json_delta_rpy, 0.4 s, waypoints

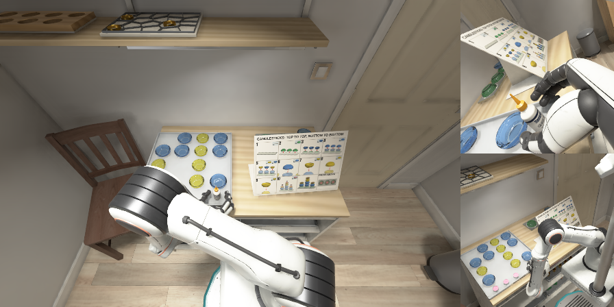R 411 216 50, 92 -17 -36, -18 -98 0, 63, tips 21 24 177, 34 108 178, 9 109 178, -14 57 94, -30 56 85. Base. Head 0 50. Camera 17 159 828, 64 0 -77, 0 -100 0

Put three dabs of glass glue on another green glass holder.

{"arm": {"grip": 0.35, "thumb": {"thumb_x": 0.1, "thumb_y": 6.6, "thumb_z": 0.0}, "index": {"index_x": 0.0, "index_y": -8.9, "index_z": 0.0}, "middle": {"middle_x": 0.0, "middle_y": -8.8, "middle_z": 0.0}, "ring": {"ring_x": 0.0, "ring_y": 0.0, "ring_z": 0.1}, "little": {"little_x": 0.2, "little_y": 0.0, "little_z": 0.1}}, "base": {"forward": 0.1, "left": -0.1, "turn_left": 0.0}}
